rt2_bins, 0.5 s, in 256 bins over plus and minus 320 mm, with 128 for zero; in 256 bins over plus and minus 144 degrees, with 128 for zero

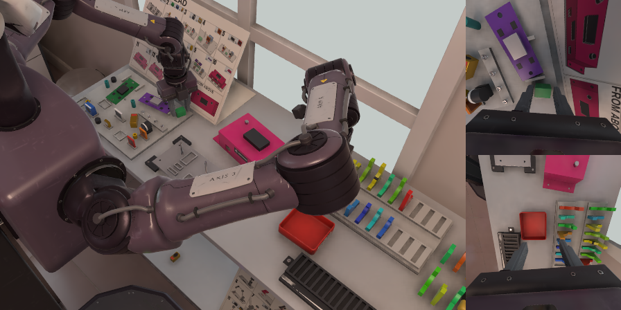R 525 -310 203, 0 1 -100, 99 13 0, 60. L 545 219 31, 0 0 -100, 95 -32 0, 38. Base. Camera -73 -594 1038, 46 44 -77, 69 -73 0

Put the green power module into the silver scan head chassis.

0 128 128 128 128 128 128 115 128 128 127 128 128 128 255 128 128 128
